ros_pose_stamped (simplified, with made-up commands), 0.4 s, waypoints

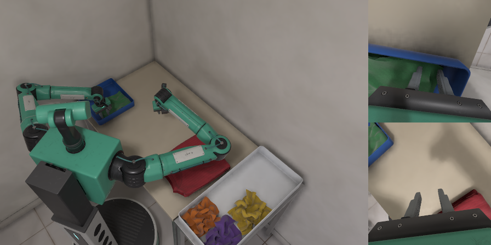R 540 -180 241, 30 17 -94, 51 -86 0, 39. L 540 243 25, 3 -2 -100, -87 50 -3, 34. Base. Camera -445 -671 1543, 58 22 -79, 35 -94 0
right_pose: {position: {x: 0.5395, y: -0.1796, z: 0.2409}, orientation: {x: -0.950, y: -0.258, z: -0.169, w: 0.045}}
right_gripper: {position: 0.0394}
left_pose: {position: {x: 0.5403, y: 0.2426, z: 0.0247}, orientation: {x: -0.501, y: 0.865, z: -0.013, w: 0.008}}
left_gripper: {position: 0.0343}
base: {forward: 0.0000, left: 0.0000, turn_left: 0.000}

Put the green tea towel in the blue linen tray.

right_pose: {position: {x: 0.5396, y: -0.1798, z: 0.2408}, orientation: {x: -0.950, y: -0.258, z: -0.169, w: 0.045}}
left_pose: {position: {x: 0.5403, y: 0.2423, z: 0.0213}, orientation: {x: -0.501, y: 0.866, z: -0.014, w: 0.008}}
